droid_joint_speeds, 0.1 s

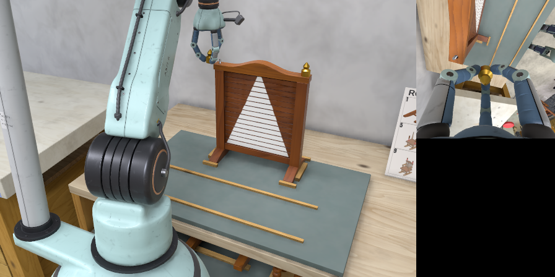R joints -14 31 63 -1 80 -154, 571 134 404, 0 0 -100, -98 22 0, 21, tips 0 -19 146, 16 9 146, -15 9 146. Torso joints 302. Base. Camera -459 -393 787, 77 40 -50, 45 -89 -3

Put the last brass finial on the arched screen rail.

[0.04, 0.31, -0.58, 0.01, 0.26, -0.30, 0.96, 0.000, 0.000, 0.000, -0.007, -0.010, -0.007, 0.000, 0.000, 0.000, 0.000, 0.000, 0.000, 0.00]
